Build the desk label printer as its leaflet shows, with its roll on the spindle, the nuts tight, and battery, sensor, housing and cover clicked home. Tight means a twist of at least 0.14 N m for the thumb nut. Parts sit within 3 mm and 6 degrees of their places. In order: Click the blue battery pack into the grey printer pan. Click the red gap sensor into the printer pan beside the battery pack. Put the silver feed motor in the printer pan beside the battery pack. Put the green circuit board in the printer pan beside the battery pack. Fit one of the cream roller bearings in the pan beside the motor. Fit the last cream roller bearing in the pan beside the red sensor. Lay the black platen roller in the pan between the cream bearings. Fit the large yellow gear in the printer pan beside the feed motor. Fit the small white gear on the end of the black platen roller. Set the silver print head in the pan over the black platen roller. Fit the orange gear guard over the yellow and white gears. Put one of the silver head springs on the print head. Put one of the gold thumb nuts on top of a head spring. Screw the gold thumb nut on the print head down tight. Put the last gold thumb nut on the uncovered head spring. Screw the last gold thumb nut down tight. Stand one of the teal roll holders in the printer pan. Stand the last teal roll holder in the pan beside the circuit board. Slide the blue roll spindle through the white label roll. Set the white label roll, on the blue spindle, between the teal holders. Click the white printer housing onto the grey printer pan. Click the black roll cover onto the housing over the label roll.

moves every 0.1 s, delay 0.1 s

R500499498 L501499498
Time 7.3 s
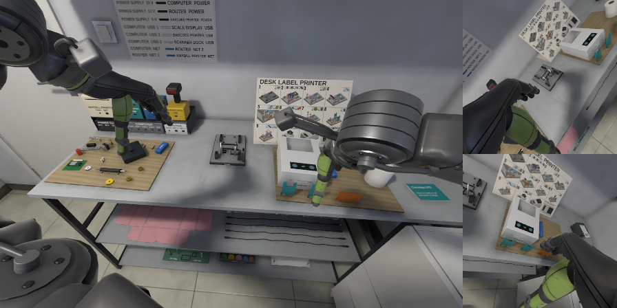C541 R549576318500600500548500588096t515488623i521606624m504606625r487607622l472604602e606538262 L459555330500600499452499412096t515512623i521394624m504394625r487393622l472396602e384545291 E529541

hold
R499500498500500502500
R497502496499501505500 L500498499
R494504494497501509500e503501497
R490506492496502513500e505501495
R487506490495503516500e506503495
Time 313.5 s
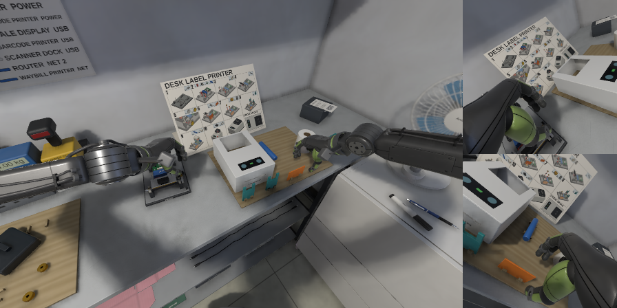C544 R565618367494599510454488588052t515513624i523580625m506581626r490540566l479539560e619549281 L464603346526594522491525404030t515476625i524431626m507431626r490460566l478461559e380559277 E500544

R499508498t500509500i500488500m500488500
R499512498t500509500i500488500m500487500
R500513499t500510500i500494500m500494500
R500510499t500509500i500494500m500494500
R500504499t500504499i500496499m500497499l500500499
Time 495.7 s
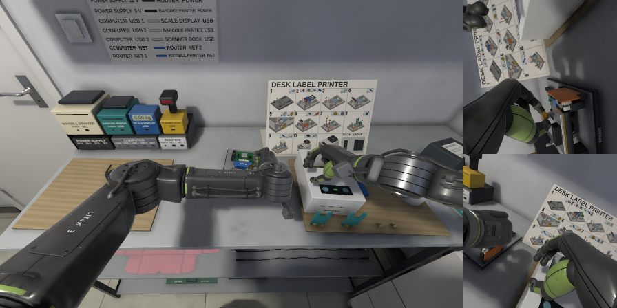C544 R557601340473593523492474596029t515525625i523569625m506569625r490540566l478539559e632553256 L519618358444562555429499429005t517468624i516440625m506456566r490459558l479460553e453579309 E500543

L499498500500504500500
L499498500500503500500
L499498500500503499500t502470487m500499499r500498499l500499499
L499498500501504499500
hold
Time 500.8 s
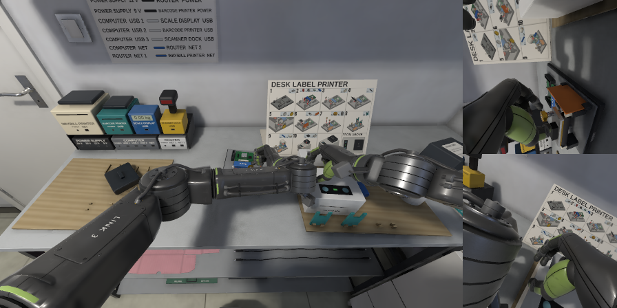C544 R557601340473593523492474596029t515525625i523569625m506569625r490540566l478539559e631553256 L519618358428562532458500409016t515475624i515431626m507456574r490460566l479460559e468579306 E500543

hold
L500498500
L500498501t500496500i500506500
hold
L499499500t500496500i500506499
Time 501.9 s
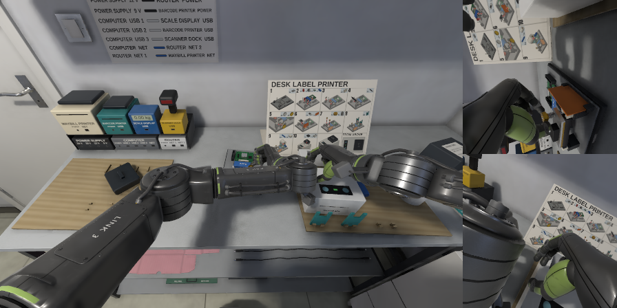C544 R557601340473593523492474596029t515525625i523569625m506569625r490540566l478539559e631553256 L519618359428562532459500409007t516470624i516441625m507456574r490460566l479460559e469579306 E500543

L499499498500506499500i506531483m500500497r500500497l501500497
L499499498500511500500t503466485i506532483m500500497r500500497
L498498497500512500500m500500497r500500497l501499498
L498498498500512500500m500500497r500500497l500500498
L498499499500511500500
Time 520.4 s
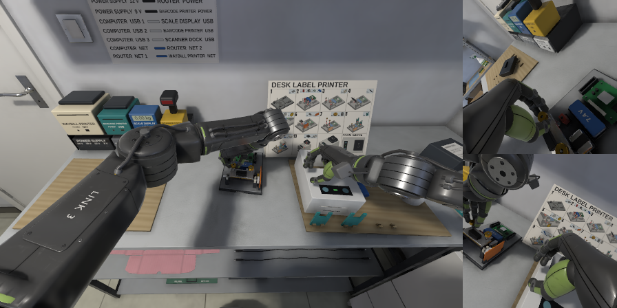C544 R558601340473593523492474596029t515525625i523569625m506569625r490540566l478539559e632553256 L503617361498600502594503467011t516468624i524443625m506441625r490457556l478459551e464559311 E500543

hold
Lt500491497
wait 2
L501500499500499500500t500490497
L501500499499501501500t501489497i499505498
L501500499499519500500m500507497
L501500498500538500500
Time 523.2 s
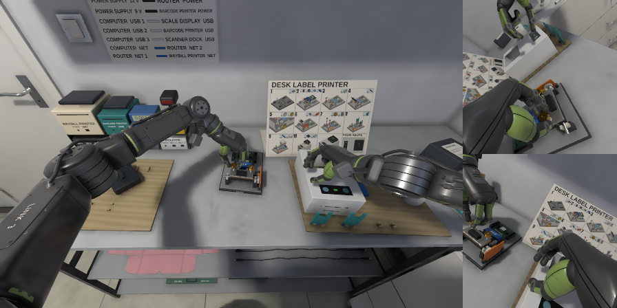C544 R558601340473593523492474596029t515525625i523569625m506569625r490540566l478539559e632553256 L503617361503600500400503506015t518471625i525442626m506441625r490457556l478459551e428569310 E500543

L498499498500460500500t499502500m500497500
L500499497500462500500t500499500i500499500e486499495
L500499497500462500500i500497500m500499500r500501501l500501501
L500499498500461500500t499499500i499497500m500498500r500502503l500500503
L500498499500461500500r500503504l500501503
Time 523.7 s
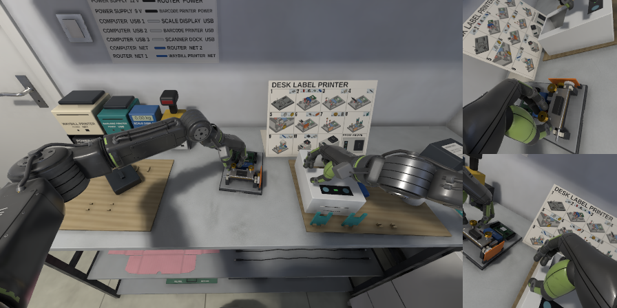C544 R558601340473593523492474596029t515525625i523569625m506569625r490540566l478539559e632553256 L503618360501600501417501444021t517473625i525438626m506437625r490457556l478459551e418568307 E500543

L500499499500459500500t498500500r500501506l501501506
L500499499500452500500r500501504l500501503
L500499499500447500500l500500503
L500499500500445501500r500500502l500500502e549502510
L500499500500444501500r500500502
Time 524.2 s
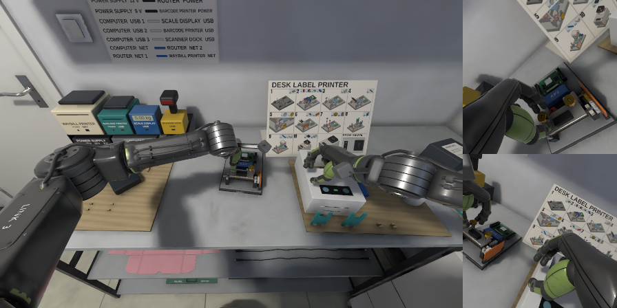C544 R558601340473593523492474596029t515525625i523569625m506569625r490540566l478539559e632553256 L504617360501600502495502400023t515473625i524435626m506435625r490460563l478460557e429570310 E500543

L500499499500444501500r500500502
L499501497499445501500r500500502l501500501e557494501
L499500497499447502500e557479499
L499498499499454502500t500494500i500506500m500504501l501501501e553476496
L500498499500473500500
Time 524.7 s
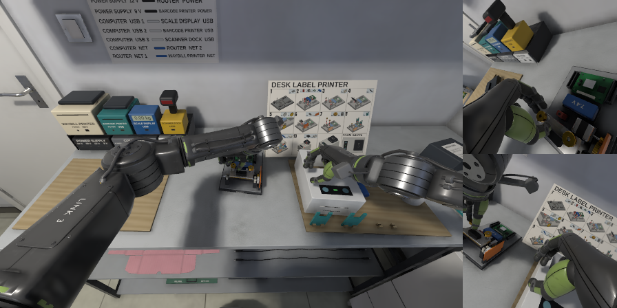C544 R558601340473593523492474596029t515525625i523569625m506569625r490540566l478539559e632553256 L503618361498600502577502437023t515473625i524435626m506435625r490460565l479460559e457567312 E500543

L499498499500496500500t500494500i500506500m500504501
L498498498500522500500t500495500i500507500m500500499
L498498498500540499500t500499500i499502500m500502499e460492508
L498499498500549499500t500495498i499503499m500505498
L499499498500553500500t499489496i498504498m500507498r500500497l500500498
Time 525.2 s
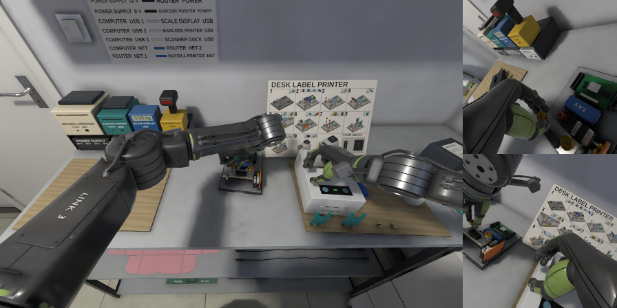C544 R557601339473593523492474596029t515525625i523569625m506569625r490540566l478539559e631553256 L503617361497600501584503445013t516467625i525442626m506436626r490460566l479461559e455562313 E500543

L499499498500555500500t499485495i499506497m500507498e447493498
L498499499500555500500t498486496m500506498r500500497l501500497
L497498499500555500500m500507498r500500497l501499497e453495492
L497498500500554499500r500500497
L497499500500548499500i499504499m500507497r500500497l500500498e470491492
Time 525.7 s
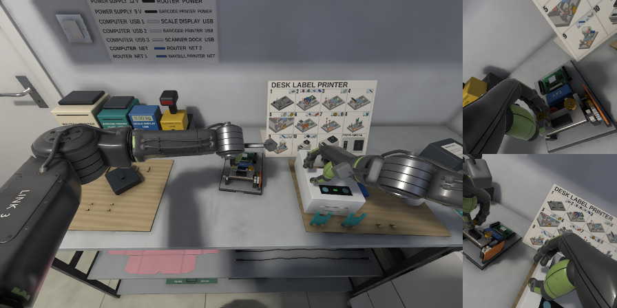C544 R558601340473593523492474596029t515525625i523569625m506569625r490540566l478539559e632554256 L504618360499600502488501401010t517466624i524443625m506439626r490460562l479461556e428558311 E500543

L497499501500540499500r500500497l500500498
L498498502500536499500
L498498502500534499500t497488496r500499497l500499498
L498499503501533499500
L498499503501533499500
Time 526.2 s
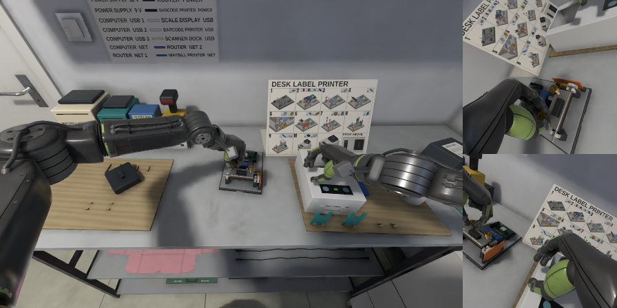C544 R558600340473593523492474596029t515525625i523569625m506569625r490540566l478539559e632553256 L504617360501600500422501438010t517466625i524443625m506439625r490460558l479460553e418556309 E500543

L498498504500535499500t496487495i499503499r499499499l500499499
L498498504500539499500e524527504
L499499503500540499500t496489496m500505498e534526505
L500499501500527499500t499496499i500501499m500502499r501500500
Lt500501500i500499500m500499500l500501501
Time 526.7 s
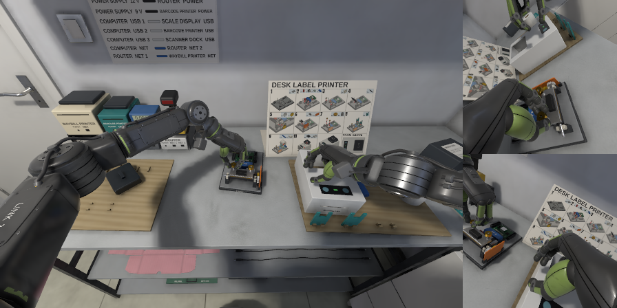C544 R558601340473593523492474596029t515525625i523569625m506569625r490540566l478539559e632553256 L503618361501600499400501502010t517467624i524443625m506439625r490459557l478459552e428568310 E500543

L500499500500487499500t500503500i500497500m500497500
L499499500500468500500t499504500i500495500m500495500
L499499499500460500500t498504500i500492500r499501502l501501502
L499499498500460500500t498503500r499501506l501502503
L500499498500462499500t498501500l501501505e488497496
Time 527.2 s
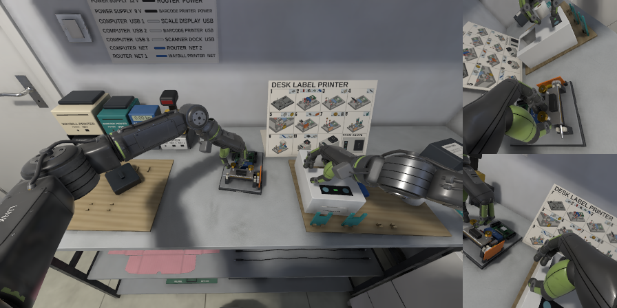C544 R558601339473593523492474596029t515525625i523569625m506569625r490540566l478539559e632553256 L503618361501600500404501472020t518471625i524438625m506435625r491459557l478460553e421568308 E500543

L500499498500462499500i500499500
L500499499500461500500r500500502l500500503
L500498499500461500500r500500502
L500498499500457500500r500500502l500500502
L500499499500450500500r500500502
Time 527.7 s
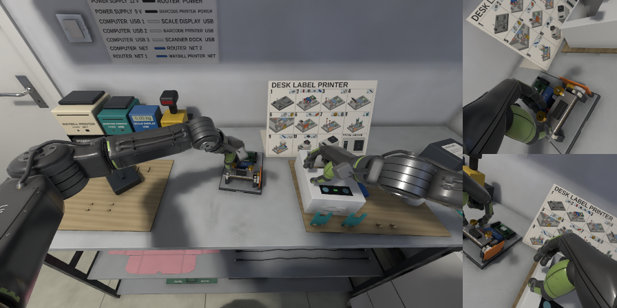C544 R558601340473593523492474596029t515525625i523569625m506569625r490540566l478539559e632554256 L503618360501600501440502420024t516473625i524434625m506434625r490460563l479461558e419566308 E500543

L500499500500445500500r500500502
L500499500500444501500e550503509
L500499499500445501500
L500499499500445501500
L499500498499445501500e559494500
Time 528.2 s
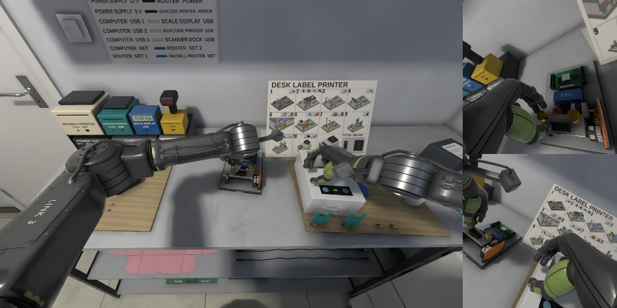C544 R558601340473593523492474596029t515525625i523569625m506569625r490540566l478539559e632554256 L504617361500600503542502409023t516473625i524434625m506434625r490460566l479461560e441569312 E500543

L499501498498446501500e560480498
L499498499499459501500t499494500i500504500m500505500e547479496
L499497498500480501500
L498498498500504500500t500494500i500504500m500505500
L499499498500529499500t500494500i500499500m500499500
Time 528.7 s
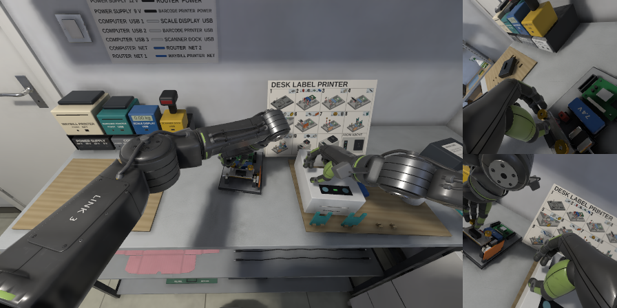C544 R557601339473593523492474596029t515525625i523569625m506569625r490540566l478539559e631553256 L503617361497600501594503466017t515469625i524436625m506436626r490460566l479461560e464563311 E500543

L499499499500544500500t500495500
L499499499500551500500t500496498i499503499m500503498e453490505
L499499499500554500500t500493497i499506499m500508498r500500497l500499498
L498499499500555499500t500489495i499507498m500510496l501500497
L499498499500555499500t500488496m500509497r500500497l501499497e450493494
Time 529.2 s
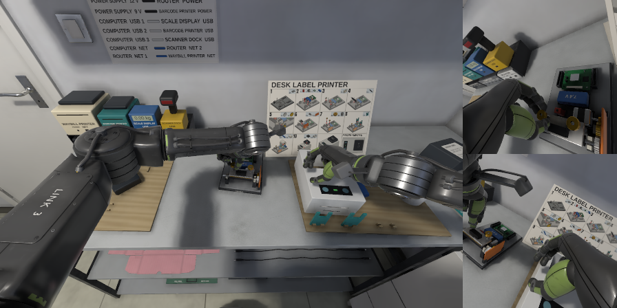C544 R557601340473593523492474596029t515525625i523569625m506569625r490540566l478539559e632553256 L503618361498600502542503409013t516465624i524438625m506437625r490460566l479461559e442560313 E500543

L499498498500554499500t500489496i500503499m500507497r500500497l501499497
L499498499500552499500t500488496r500500497
L500498499500545499500r500500497l500500498e476493493
L500498499500538499500i499503499r500500497l500500498
L500498499500535499500l500500498
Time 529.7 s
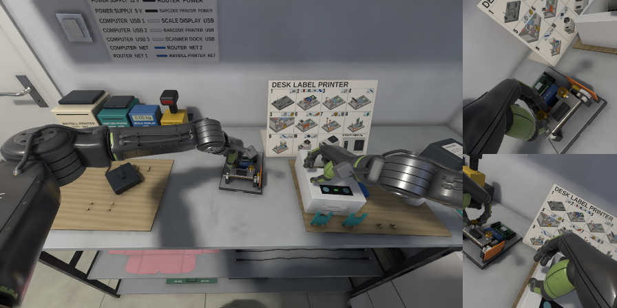C544 R558601340473593523492474596029t515525625i523569625m506569625r490540566l478539559e632553256 L503618360500600501449501414012t515465624i524439625m506438625r490460561l479460555e421557309 E500543

L500498500500534499500t500489497i499502500r500499497l500499498
L500498500501534499500t500488496l500499498
L500498500501534499500
L500498500500536500500r500499499l500499499e517526503
L501499500500540500500t499487496i500502499m500506498
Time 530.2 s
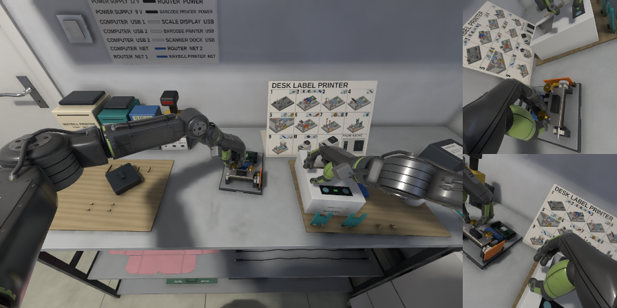C544 R558602340473593523492474596029t515525625i523569625m506569625r490540566l478539559e632554256 L503618360502600501407502463012t516466624i523440625m506439625r490459557l478459552e419561309 E500543

L501499499500537499500e534521507
L501498499500522499500t497487496m500505498r499499499
hold
hold
L501499500500501501500t497487496m500504499r500499500
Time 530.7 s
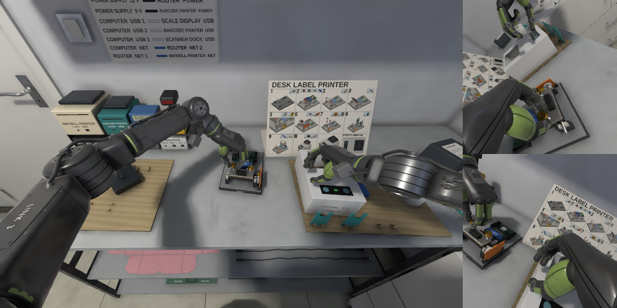C544 R558601340473593523492474596029t515525625i523569625m506569625r490540566l478539559e632553256 L503618361503600500401503510012t517467625i524440625m506440625r490458556l478458551e430569310 E500543

L501499501500499501500t499494499i500501500m500502500
L500499501500484501500t500501500i500499500m500499500r500501500
L500499501500467501500t500502500i500497500m500497500r500501500
L499499499500460500500t500503500i500496500m500495500
L499499497500461500500
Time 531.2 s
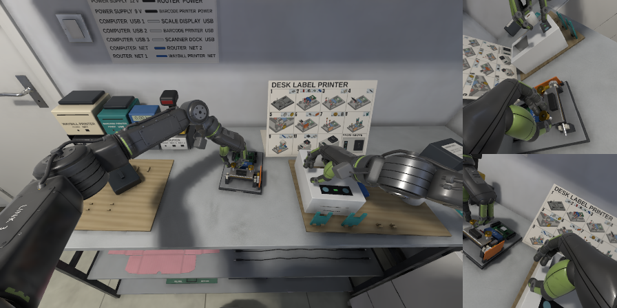C544 R558601340473593523492474596029t515525625i523569625m506569625r490540566l478539559e632553256 L503618362501600500401501486016t518470625i524438625m506439625r490458556l478458551e424569309 E500543

L499499497500463500500t500501499i500499500e487495496
L500499498500463500500i500501500
L500500498500462500500t499501500i500501500r500501502l500501501
L500499499500461500500t498501500i500499500m500499500r500501506l501502505
L500499499501456500500l500501503
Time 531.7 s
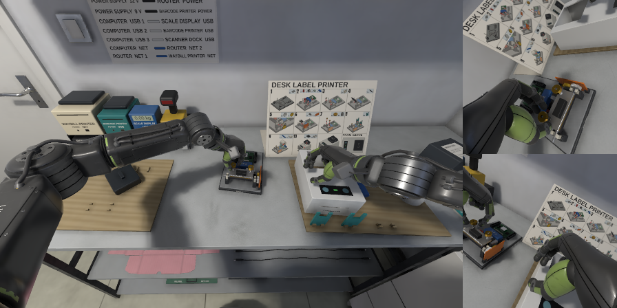C544 R558601340473593523492474596029t515525625i523569625m506569625r490540566l478539559e632553256 L503618361501600501429501429021t517472624i524436625m506435625r490458556l478458551e419566308 E500543

L500499499500450500500l501501505
L500499500500446500500i500499501r500500502l500501504
L500499500500445501500r500500502e550503509
L500499499500445501500r500500502l500501502
L499499499500445501500r500500502
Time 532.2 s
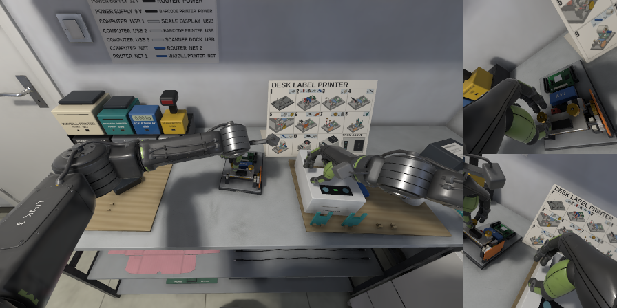C544 R558601340473593523492474596029t515525625i523569625m506569625r490540566l478539559e632553256 L504618361500600502522502402023t515473624i524434626m506434625r490459563l478461558e436568312 E500543

L499500498499446501500r500500502l501500501e558496499
L499500498499448501500e557482497
L499498498500458501500t500495500i500506500m500505500e547483495
L499498498500478500500
L499499498500503500500t499495500i500507500m500505500
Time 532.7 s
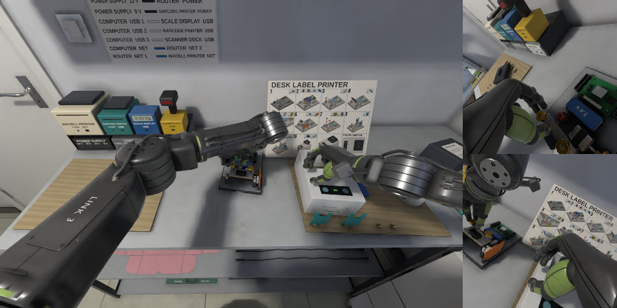C544 R557601340473593523492474596029t515525625i523569625m506569625r490540566l478539559e631553256 L503617362497600502592503461021t516472624i524435626m506435625r490459565l479461560e463565311 E500543

L499498499500528500500t499495500i500507500m500500499
L499499499500544500500t500496500i500502499
L499499498500552500500t500498499i499503499m500503499e448490505
L498499498500554500500t500494498i499503499m500506499r500500499l500500499
L497499498499554500500t499490496i499506498m500508498r500500497l500500497
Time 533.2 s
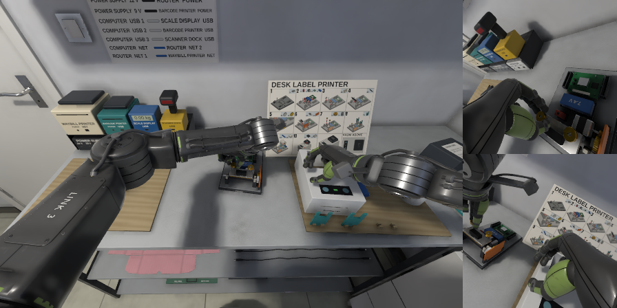C544 R557601339473593523492474596029t515525625i523569625m506569625r490540566l478539559e632553256 L504617362498600502568503427013t516467625i524442626m506436625r490459566l479461560e448562313 E500543

L497499499499555500500t499487496i499507498l501500497e450494494
L497499499500555499500t498487496m500507498r500500497
L497499499500552499500t497487496r500500497l501499497
L497499500500545499500e475493493
L497499501500539499500r500500497
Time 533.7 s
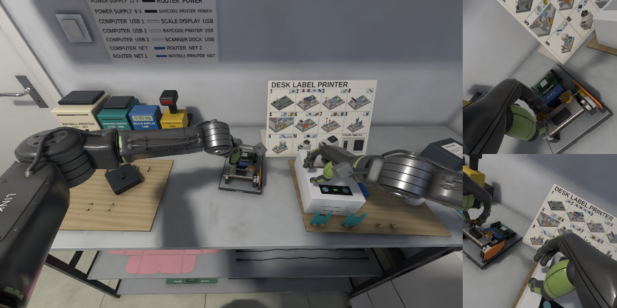C544 R558601340473593523492474596029t515525625i523569625m506569625r490540566l478539559e632553256 L504618361500600501472501404010t518466624i524445625m506438626r490460562l479461557e423560310 E500543

L497499502500536499500r500499497l500500498
L497499503501534499500
L497499503501533499500t496487496i499504498r500499498l500500498
L497499504500533499500
L498499504500536500500e518522503
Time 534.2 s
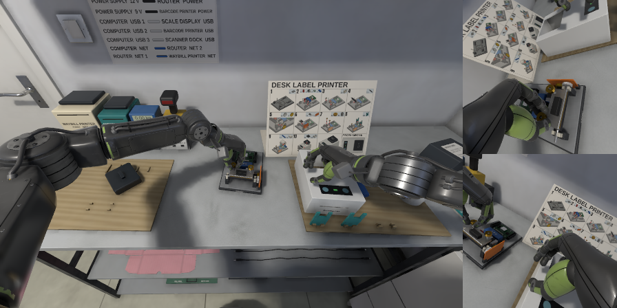C544 R558601340473593523492474596029t515525625i523569625m506569625r490540566l478539559e632553256 L503618361501600501412501452010t518467624i524445625m506439626r490459558l479460553e419560309 E500543

L498498504501539500500m500505498r499499499l500499499e529528505
L499499503500536499500t497491497i499503499m500503498r500499499e534522505
L500499501499522498500t499498500i500501500m500501500r501500500l500500501
L500499501500503499500t500501500i500499500m500498500r500501501l500501501
L499499501500481500500t500503500i500496500m500496501
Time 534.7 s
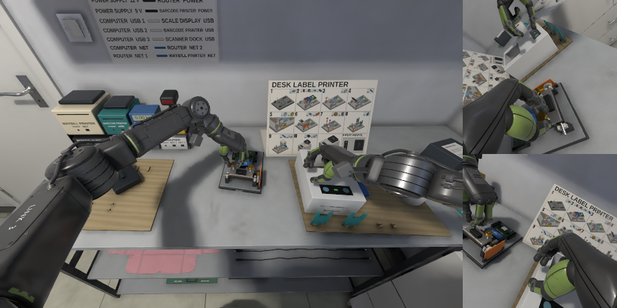C544 R558601340473593523492474596029t515525625i523569625m506569625r490540566l478539559e632553256 L503617361502600499401502510011t518468625i524444625m507440625r490458557l478459552e431570310 E500543

L499500500500465501500t499505499i500491500m500493500
L499499498500460500500t497504499i500491500m500496500r500501504l500500502
L499498498500461499500i500493500
L500499498500463499500t498500500i500498500l501501505
L500500498500463500500t499499500r500500502
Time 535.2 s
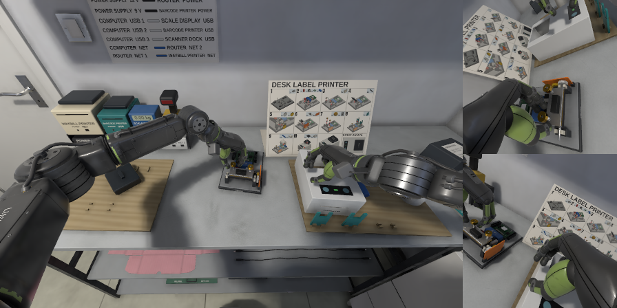C544 R558601339473593523492474596029t515525625i523569625m506569625r490540566l478539559e632553256 L503617361501600501408501462024t517473624i524435625m507434626r490460560l478460554e419568307 E500543

L500499498500462500500r500500502l501501504
L500498499500460499500t499499500r500500502
L500499499500455500500r500500502
L500499499500449500500r500500502
L500499500500445500500r500500502
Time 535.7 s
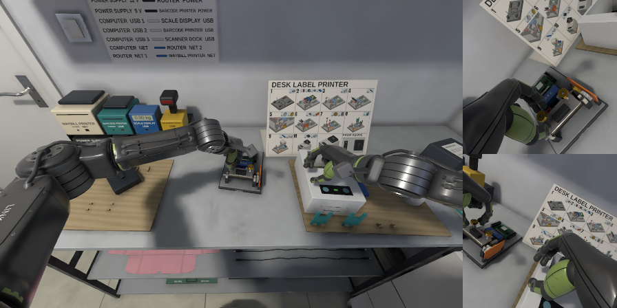C544 R558601340473593523492474596029t515525625i523569625m506569625r490540566l478539559e632553256 L503618361501600502465502406024t515472624i524434625m507434626r490460564l479461559e423567309 E500543

L500499500500444501500
L500499499500445501500
L500500499499445501500e559502501
L499500498499447501500e556490499
L500499498499449501500t500499500i499501500m500502500e557478497
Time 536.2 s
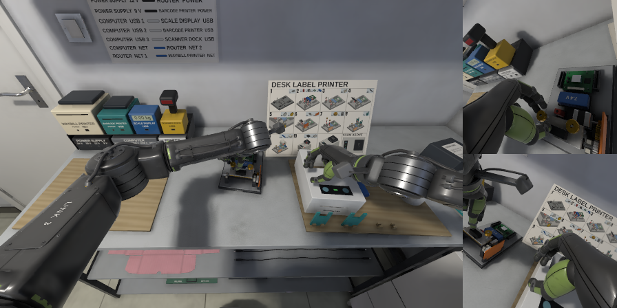C544 R558601340473593523492474596029t515525625i523569625m506569625r490540566l478539559e632553256 L504617362499600502563502422023t515472624i524434625m507434626r490460566l479461559e449571312 E500543

L499499498500462501500t500495500i499505500m500506500e542481495
L499498498500482500500i500505500
L499498499500508500500t500496500i500503500m500501499
L499499498500532500500t500496500i500499500
L499499498500547499500t500496500e453493508
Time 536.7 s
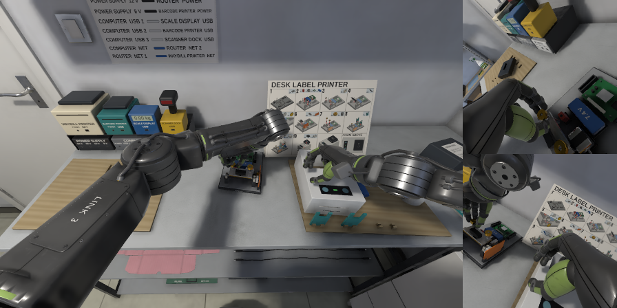C544 R557601339473593523492474596029t515525625i523569625m506569625r490540566l478539559e631553256 L503617362497600501592503460016t515468624i524437626m507436626r490460566l479461559e463564311 E500543

L499499498500553499500t500496500
L499499498500554500500t500497499i500504499m500503499
L499498499500555500500t500493497i499507498m500506498r500500498l500499498e450494497
L498499499500555500500t500490496i499508498m499508497r500500497l501500497
L498499499500555499500t500489496l501500497e455494491
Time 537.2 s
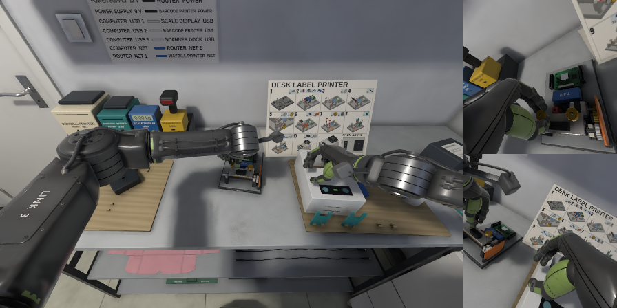C544 R558601340473593523492474596029t515525625i523569625m506569625r490540566l478539559e632553256 L504618361499600502518502402013t516465624i524439625m507436625r490460565l479461559e435561313 E500543

L498498499500551499500r500500497l501500497
L498498500500543499500m500506498r500500497e477493493
L499498501500537499500t499490497l500500498
L499498501500535499500r500500497l500500498
L499498501500534499500
